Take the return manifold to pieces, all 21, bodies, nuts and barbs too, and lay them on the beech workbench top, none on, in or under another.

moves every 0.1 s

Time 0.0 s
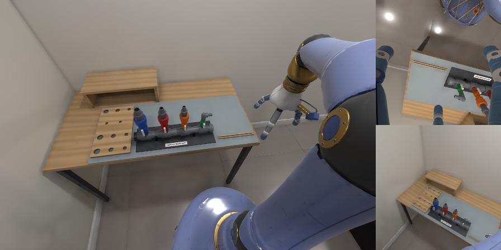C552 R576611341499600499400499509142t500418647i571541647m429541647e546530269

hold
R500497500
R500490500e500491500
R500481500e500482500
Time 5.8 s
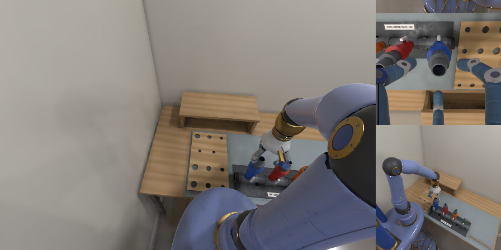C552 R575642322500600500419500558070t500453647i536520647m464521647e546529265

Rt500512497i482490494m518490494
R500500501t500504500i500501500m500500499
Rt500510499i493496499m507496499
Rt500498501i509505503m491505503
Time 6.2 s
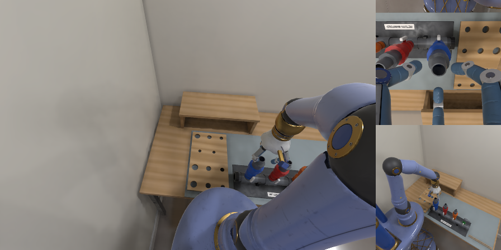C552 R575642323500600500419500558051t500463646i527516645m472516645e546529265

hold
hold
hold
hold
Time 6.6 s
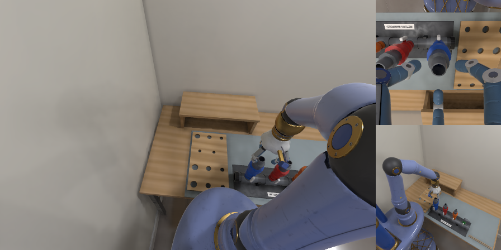C552 R575642323500600500419500558061t500461646i533519647m467519647e546529265

hold
hold
R500512499
R499524498
R499530498
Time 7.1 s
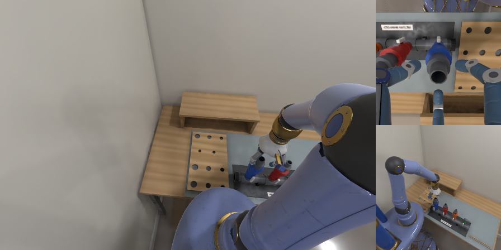C552 R575648322500600500419500558061t500461646i533519647m466519647e547530268

R500527499
R500517499
hold
hold
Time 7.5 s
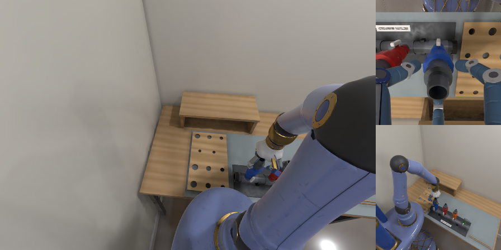C552 R575654322500600500419500558061t500461646i533519647m466519647e548531274

Rt500502500i497498500m503499500
Rt500508500i492495500m507496500
Rt500511500i489494500m511494500
Rt500511500i490494500m510494500
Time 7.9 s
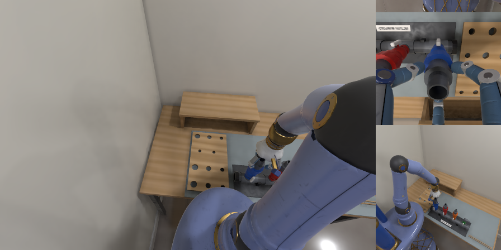C552 R575654322500600500419500558044t500470646i526515647m474515647e548531274

Rt500504501i495497500m505497500
Rt500504499i493496497m507496497
Rt500515494i479488489m521488490
Rt500526487i468482479m532481480
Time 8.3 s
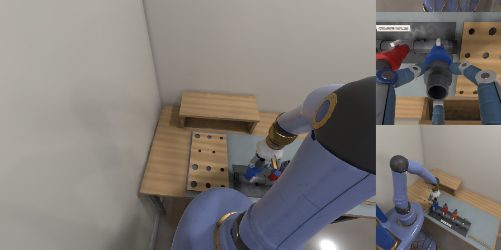C552 R575654322500600500419500558040t500472647i524513647m475515647e548531274

Rt500528485i465480476m535480477
Rt500527486i466481477
Rm534479477
Rm534478477
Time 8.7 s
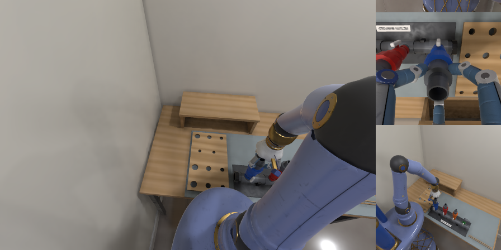C552 R575654322500600500419500558039t500473646i523513646m476516646e548531274

Ri466482478
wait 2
R500497500
R500495501
R500493501
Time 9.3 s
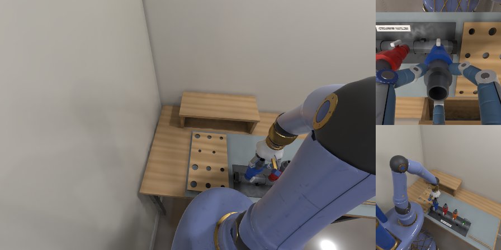C552 R575654322500600500419500558039t500473646i523513646m476515646e548531274

R500491500
R500491499
R500489500
R500488500
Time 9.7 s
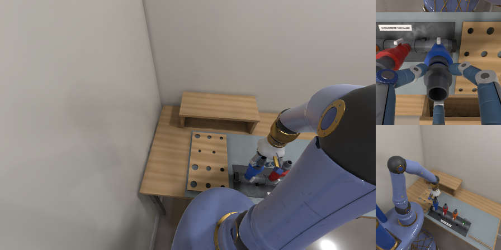C552 R575650322500600500419500558039t500473646i523513646m475515646e547530271

R500489500
R500493500i466483478m534477476
hold
hold
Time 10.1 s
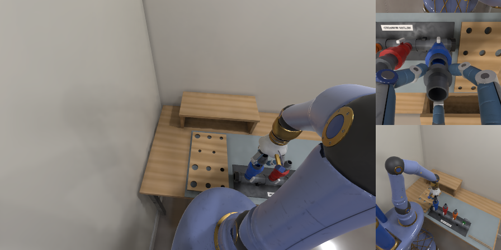C552 R575647322500600500419500558039t500473646i522513646m475515646e547530268

hold
R493492503500499500500
R484487508500498500500
R470497515500496500500
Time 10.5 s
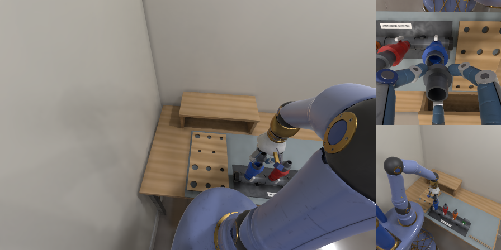C552 R573645323500600500418500557039t500473646i522513646m475515646e546529266

R458514520500495500500
R452523523500494500500i467483480m535478477
R451524523500494501500
R450525523501494501500
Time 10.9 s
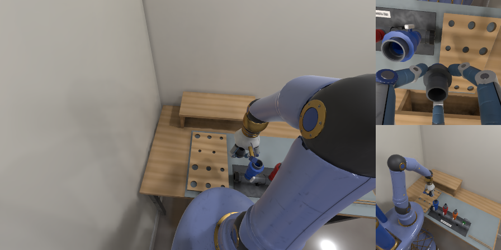C552 R553651332501600499414501551038t500473646i522513646m474515647e544531276

R450525524501494501500
R450525524501494501500
R450524523501494501500
R450524523501494501500
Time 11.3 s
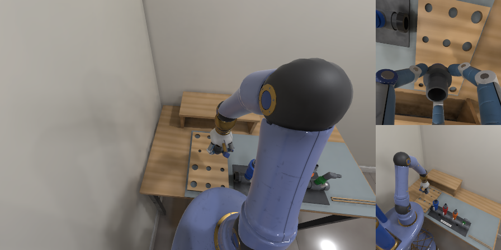C552 R533662342501600500410501543038t500473646i521513646m474515647e537536291

R450525523501494501500
R451525524500494501500
R451525524500494501500
R451525523501494501500
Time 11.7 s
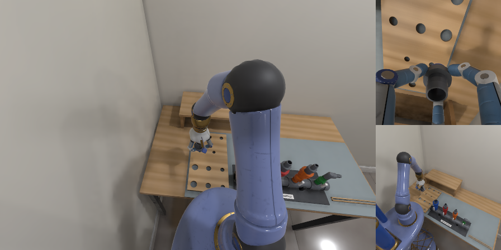C552 R513672352501600499406501535038t500473646i521513646m474515647e527545305

R451524523501494501500e469527523
R450524523501494501500e469530522
R450525524501494501500
R451525524501494501500
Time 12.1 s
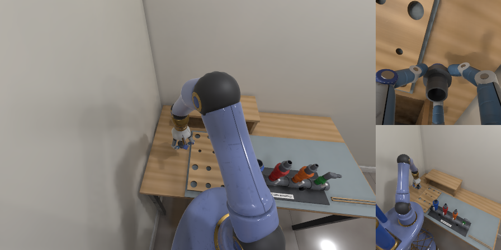C552 R492682362501600499404501527038t500473646i521513646m474515647e515558314

R451525524501494501500
R452525523501494500500
R452525523501494500500i469484481m535478476
R457525521501495501500
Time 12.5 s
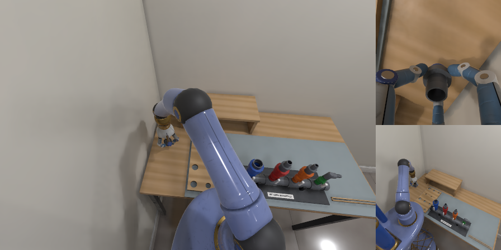C552 R472692371501600499402501518038t500473646i521513646m474515647e504575321

R465525518501496501500
R479524511501497501500
R490522505
R498513502
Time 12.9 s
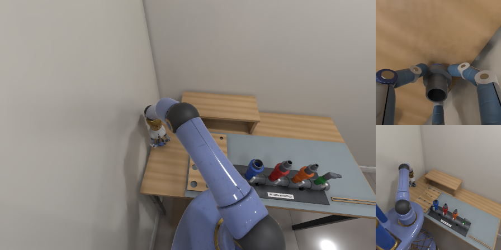C552 R462701376501600499401501514038t500473646i521513646m474515647e498589325

hold
hold
hold
Rt500514495i483491493m520488491
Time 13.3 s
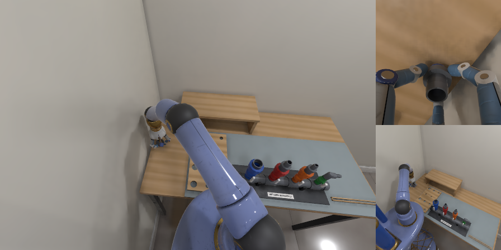C552 R461703376500600500401500514038t500473645i521513646m474515646e498589325

Rt500499500i499500500m501500500
Ri501500500m499500500
R501502500500500500500t500499500i501501500m499500500
Rt500499500i501501500m499500500
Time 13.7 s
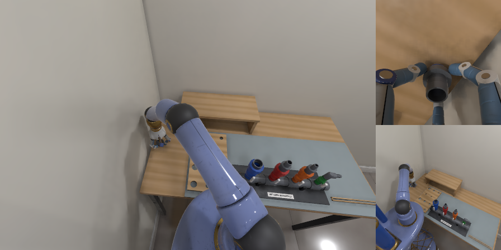C552 R462703376500600500401500514043t500471646i523514646m472516647e498589325

Rt500498500i502501500m498501500
Rt500493500i508504500m496502500
Rm496502500
Rt500496500m498501499
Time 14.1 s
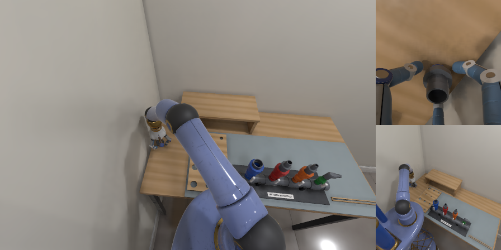C552 R462704376500600500401500514055t500464646i530517646m469518647e498589325

hold
Rt500500501
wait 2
Rm500500501
hold
R500493500
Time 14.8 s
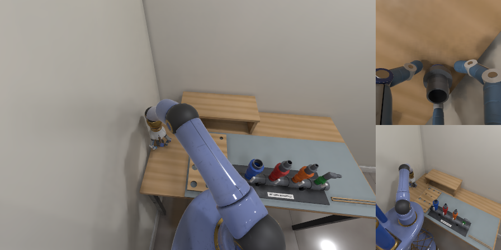C552 R462703376500600500401500514056t500464647i531518646m468518647e498589325

R500482500
R505468498
R514458495500501500500
R525458490500503500500
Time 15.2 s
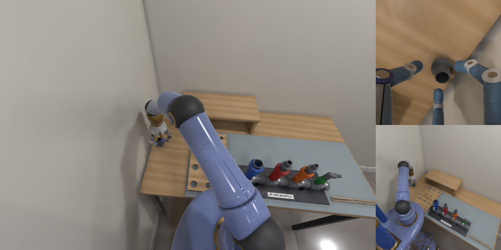C552 R464692375500600500401500514056t500464647i531518646m469518647e501579322

R537467485500504500500
R546475482499504499500
R549480481499505499500e523465485
R549482480499505499500e523467484
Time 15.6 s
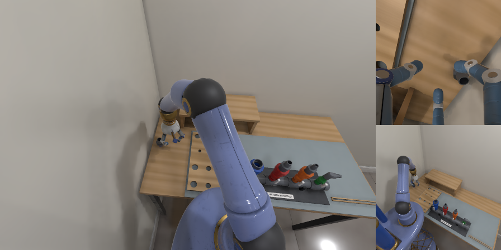C552 R484679367500600501402500522056t500464647i531518646m469518647e511562316

R550482480499505499500e525470484
R550482480499505500500e527472483
R550483480499505500500
R551482480499504499500
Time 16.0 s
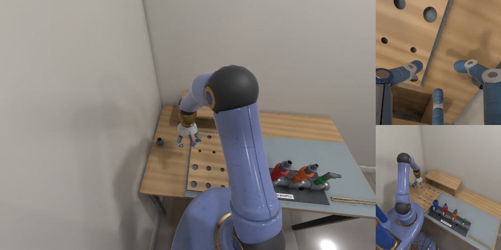C552 R502673360499600501404499528056t500464647i531518646m469518647e522550309

R550482481499504499500
R550482480499505499500
R550482480499505499500
R550482480499505499500
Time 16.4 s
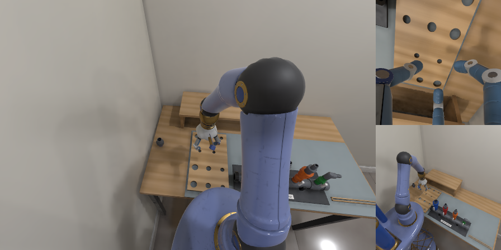C552 R525665351500600501406500535056t500464647i531518646m469518647e533541300

R551482480499505499500
R550483480499505499500
R550483480499505499500
R550482480499505499500
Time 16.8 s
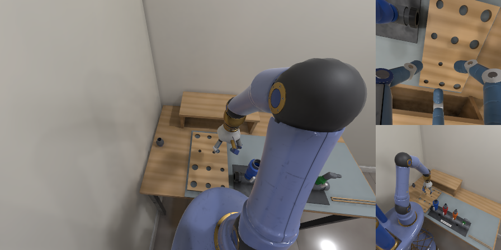C552 R545657342500600500409500541056t500464647i531518646m469518647e542535289

R550482481500505500500
R551482480500505500500
R550482480499505499500
R550482480499505499500
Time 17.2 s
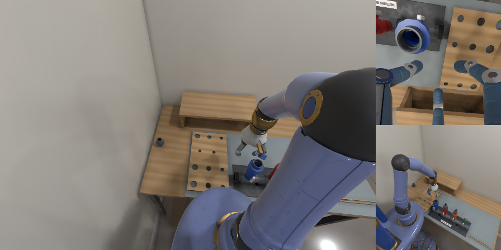C552 R566650334499600501412499548056t500464647i531518646m469518647e547532278

R551482480499505499500
R551482480499505499500
R550482481499505499500
R550482480499505499500
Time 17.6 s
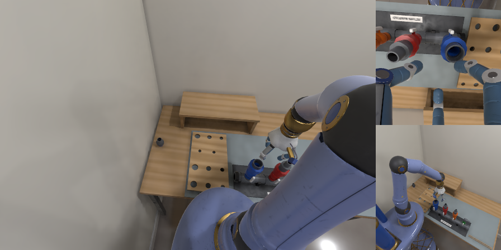C552 R586642326499600500416499554056t500464647i531518646m469518647e550530272

R550483480499505499500
R542492483499504499500
R529507489
R516514495500501499500
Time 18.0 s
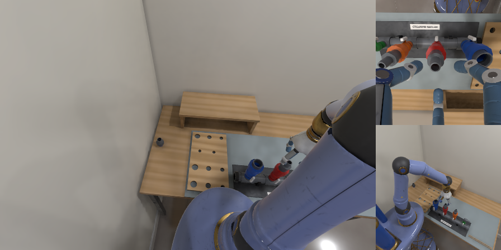C552 R601642320500600500418500558056t500464647i531518646m469518647e553531273

hold
R501502499
hold
R500500500
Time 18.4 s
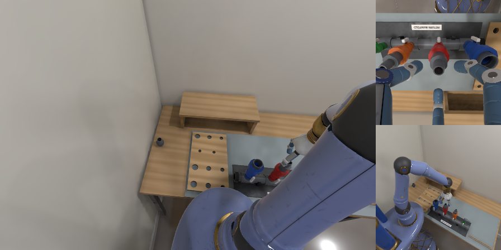C552 R602643319500600500418500558056t500464647i531518646m469518647e554531275

R500504501
R499512501
R498519501
R499522500
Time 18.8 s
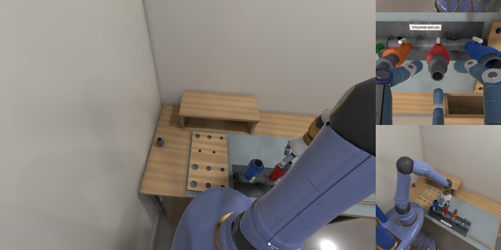C552 R602648320500600500419500558056t500464647i531518646m469518647e556532277

R500522500
R500520500
R500514500
R500506500500500500500
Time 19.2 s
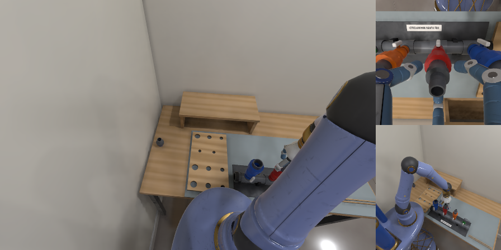C552 R602656320500600500419500558056t500464647i531518646m469518647e559534282

hold
hold
Rt500506500i496497501m506497500
Rt500512500i491494501m510494500
Rt500513500i490494500m511494500
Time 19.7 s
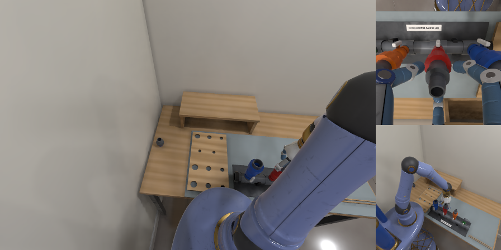C552 R602656320500600500419500558051t500467647i530517647m471517647e559534283

Rt500506499i494497499m505497499
Rt500507497i491495496m509495496
Rt500517492i480488489m521488488
Rt500526485i469482479m531482478
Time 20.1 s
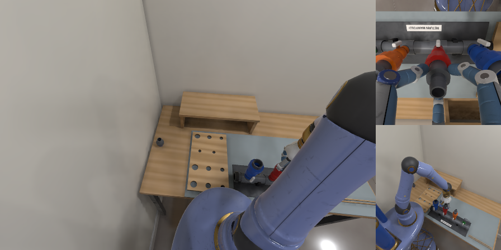C552 R602656320500600500419500558034t500475646i522513646m479513646e559534283

Rt500527485i469482478m531481478
Rt500524488i472484482m527483482
Rt500519491i478486487m522485487
Rt500521489i475484484m525484484
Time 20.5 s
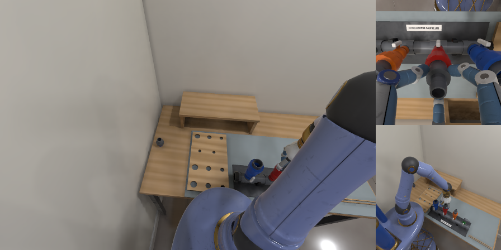C552 R602656320500600500419500558032t500476646i521513645m480512645e559534283

Rt500524487i472482481m528482481
Rt500526487i471481480m530481480
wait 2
R499498499m529482480
hold
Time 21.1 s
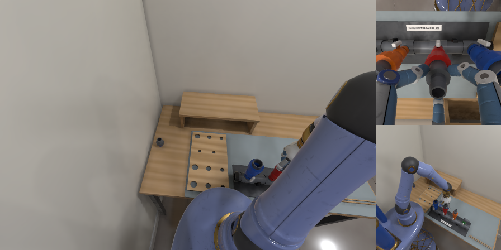C552 R602656320500600500419500558032t500476646i521512645m480512645e559534283

hold
R499496499
R499494499
R499492499
R500492500
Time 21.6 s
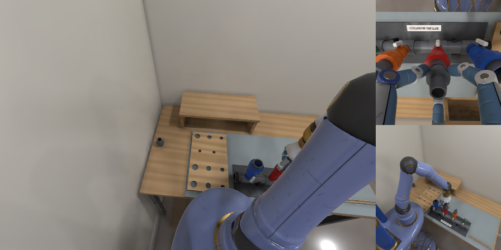C552 R601654320500600500419500558032t500476646i521512645m480512645e558534282

R501491500
R500489500
R500488499
R500489500t500523488i474482483m527483483
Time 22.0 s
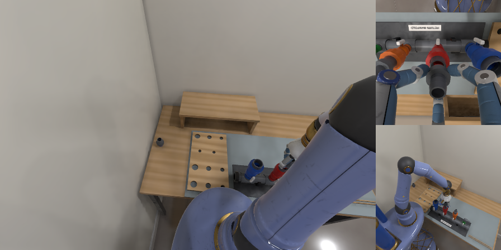C552 R601649319500600500419500558032t500476646i521512645m480512645e556533279

R500493500t500518492i481486489m520487489
hold
hold
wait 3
R500501500
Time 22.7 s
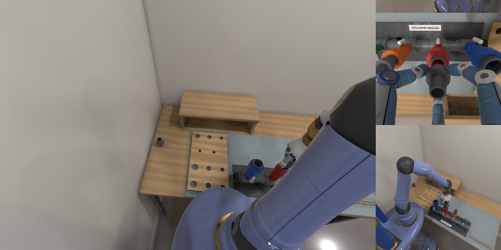C552 R601648319500600500419500558032t500475646i521512645m479512645e556532278

hold
hold
hold
R498486501
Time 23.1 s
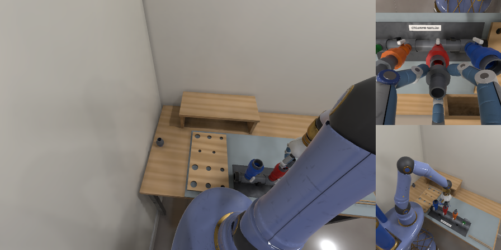C552 R601648319500600500419500558032t500475646i521512645m479512645e556532278

R492472502500499500500
R477469504500498500500
R461478507500496500500t500521490i477484486m523485486
R451493509500495500500t500524488i474483483m526483483
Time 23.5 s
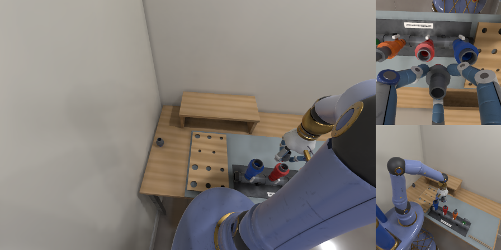C552 R590638322501600500416500555032t500475646i521511645m479511645e550530269

R447507509500494500500t500526486i471481480m529481480
R447516509500495501500
R447520509500495501500m529482480
R447522509500495501500
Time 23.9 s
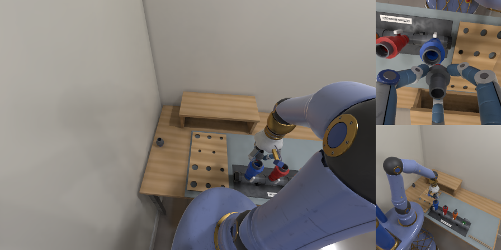C552 R568644325501600500412501548032t500476646i521511645m479511645e546529266

R447522508500494501500
R446522508500494501500
R447521507500495502500
R446522507500495502500
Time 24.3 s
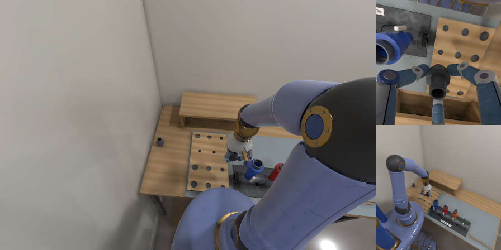C552 R549652328501600499409501542032t500476645i521511645m479511645e544530273

R447522507501495501500
R447522507501494501500
R446521507500494502500
R446521506500495502500e478511528
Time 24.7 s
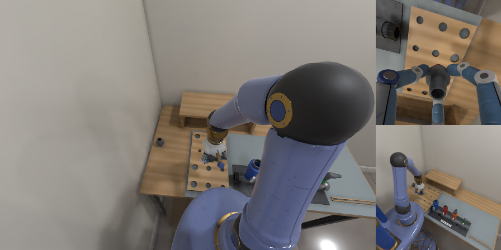C552 R525662331501600499406501534032t500476645i521511645m479511645e538533284

R446522506500495501500
R446522506501495501500
R447522506501495501500
R446522505500495501500
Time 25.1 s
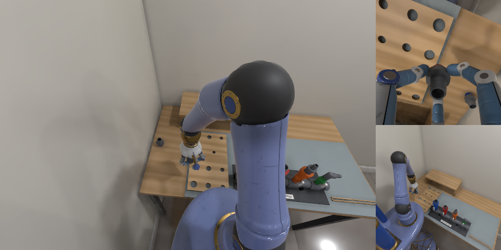C552 R506670333501600500404501528032t500476645i521511645m479511645e526539295

R447522505500494501500
R447522505500494501500
R447522504500495501500
R446522504501495501500
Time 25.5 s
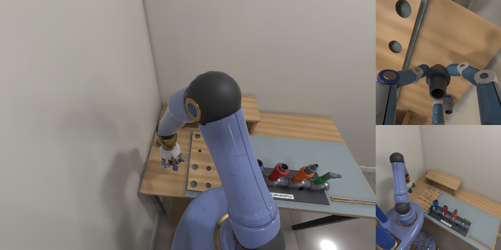C552 R481680336501600499402502520031t500476645i521511645m479511645e513548302

R447522504501495502500
R449525504500495501500
R454529504500495501500
R465535502501496501500
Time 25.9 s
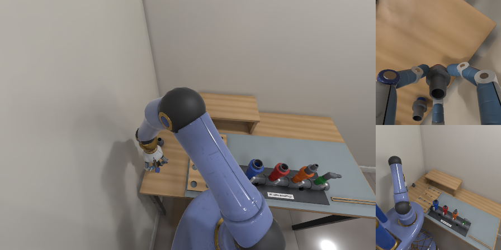C552 R461691337501600499401501512031t500476645i521511645m479511645e499561307

R478538501
R490533501
R497525501
R500514500
